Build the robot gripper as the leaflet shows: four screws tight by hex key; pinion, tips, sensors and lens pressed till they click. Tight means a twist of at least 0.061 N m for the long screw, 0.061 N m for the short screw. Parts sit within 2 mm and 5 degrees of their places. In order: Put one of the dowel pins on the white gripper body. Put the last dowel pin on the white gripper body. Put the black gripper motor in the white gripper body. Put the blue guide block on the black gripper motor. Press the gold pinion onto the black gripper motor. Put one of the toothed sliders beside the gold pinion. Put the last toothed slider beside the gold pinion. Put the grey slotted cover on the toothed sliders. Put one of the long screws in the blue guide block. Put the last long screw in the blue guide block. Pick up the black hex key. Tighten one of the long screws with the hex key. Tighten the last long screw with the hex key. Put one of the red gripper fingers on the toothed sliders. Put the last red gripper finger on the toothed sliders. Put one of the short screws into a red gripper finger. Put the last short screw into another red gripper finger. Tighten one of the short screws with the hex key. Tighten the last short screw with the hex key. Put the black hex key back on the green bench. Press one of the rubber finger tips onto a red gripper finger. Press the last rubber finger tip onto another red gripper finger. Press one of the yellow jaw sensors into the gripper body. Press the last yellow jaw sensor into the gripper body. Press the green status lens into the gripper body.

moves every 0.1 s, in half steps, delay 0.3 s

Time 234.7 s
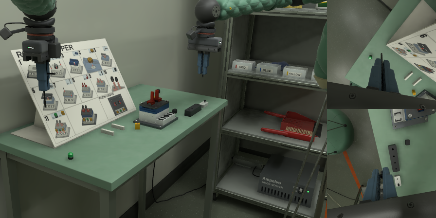C520 R532569541500600500412500548007e632494611 L422567462500600500510500600003e464486344

R393518470e397520441
R400530478e411534441
R409542485e423540443
R433552493e443540453
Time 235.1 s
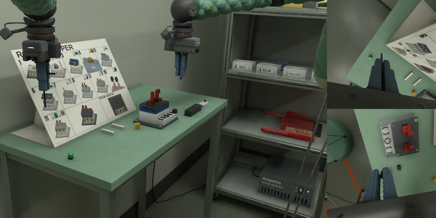C520 R510570529500600500413500549007e609496600 L422567462500600500510500600003e464486344

R460554500500502503500e463538465
R483544502e480534477
R496532505e486524485
R500514503500500500500
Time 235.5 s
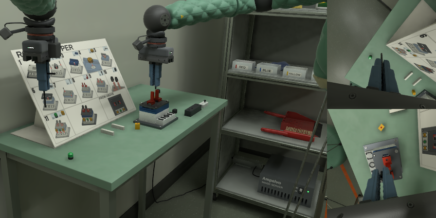C520 R491582525500600500413500549007e598503591 L422567462500600500510500600003e464485344

R503502500
hold
R503498500
hold
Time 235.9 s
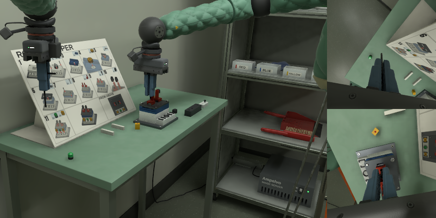C520 R490586526500600500413500550007e597505590 L422566462500600500510500600003e464485344

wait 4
R504498501
R504502501
R506506499
R506504499
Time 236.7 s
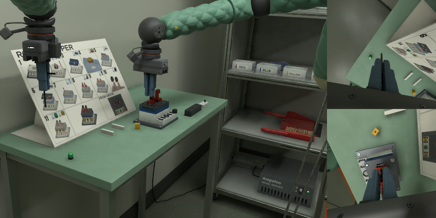C520 R490587526500600500413500550007e597505590 L422567462500600500510500600003e464485344

R503504500
R503504500
R503504500
R504502501
